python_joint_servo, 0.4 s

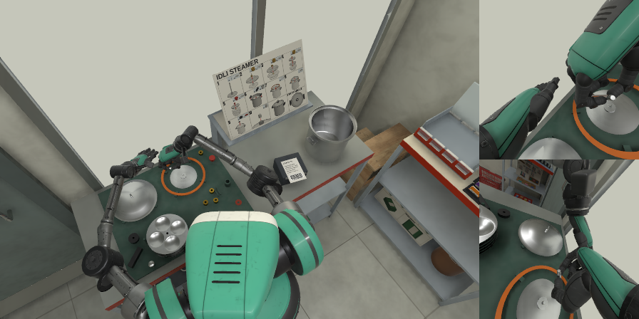R joints 73 14 -46 65 70 -78 -25, 615 -5 118, -7 3 -100, 46 89 0, 0, tips 18 35 106, 19 54 108, 7 45 62, -10 42 56, -22 42 51. L joints 83 28 -74 64 82 -53 12, 671 67 87, -10 -24 -97, -91 42 -1, 28, tips 56 -104 74, 26 -140 101, 4 -154 102, -17 -145 98, -39 -120 89. Torso joints 230. Base. Camera -116 91 1252, 46 -28 -84, -52 -86 0
right.servo_j([1.271, 0.244, -0.804, 1.138, 1.224, -1.360, -0.441])
right.gripper.move(0.000)
right.move_thumb(0.018, 0.035, 0.106)
right.move_index(0.019, 0.054, 0.108)
right.move_middle(0.007, 0.045, 0.062)
right.move_ring(-0.010, 0.042, 0.056)
right.move_little(-0.022, 0.042, 0.051)
left.servo_j([1.453, 0.487, -1.288, 1.126, 1.425, -0.925, 0.215])
left.gripper.move(0.028)
left.move_thumb(0.056, -0.104, 0.074)
left.move_index(0.026, -0.140, 0.101)
left.move_middle(0.004, -0.154, 0.102)
left.move_ring(-0.017, -0.145, 0.098)
left.move_little(-0.039, -0.120, 0.089)
torso.move(0.230)
base.move(0.000, 0.000, 0.000)

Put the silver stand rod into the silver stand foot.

right.servo_j([1.366, 0.206, -0.747, 0.937, 1.314, -1.453, -0.523])
right.move_thumb(0.018, 0.039, 0.104)
right.move_index(0.020, 0.050, 0.106)
right.move_ring(-0.011, 0.043, 0.055)
right.move_little(-0.021, 0.041, 0.051)
left.servo_j([1.453, 0.487, -1.288, 1.127, 1.425, -0.925, 0.216])
left.move_index(0.027, -0.143, 0.097)
left.move_middle(0.005, -0.153, 0.102)
left.move_ring(-0.018, -0.144, 0.098)
left.move_little(-0.040, -0.123, 0.085)
